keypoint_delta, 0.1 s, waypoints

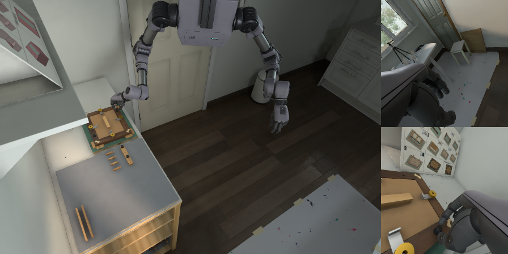R -386 1077 1120, -12 99 4, -88 -13 46, 3, tips 12 35 123, 22 61 125, 5 45 62, -12 43 56, -28 40 51. L 533 940 896, -1 100 -1, -4 0 100, 34, tips 15 -23 124, 23 -71 125, 5 -71 125, -11 -40 66, -27 -38 60. Base. Camera 1142, 6 73 68, 100 -8 0

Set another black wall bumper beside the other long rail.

R499493499505501498497500502t500498500i500501500m500500500r500499500l500499501 L499500500502500504501500495t500500500i500500500m500500499r500500500l500500499 B500500500
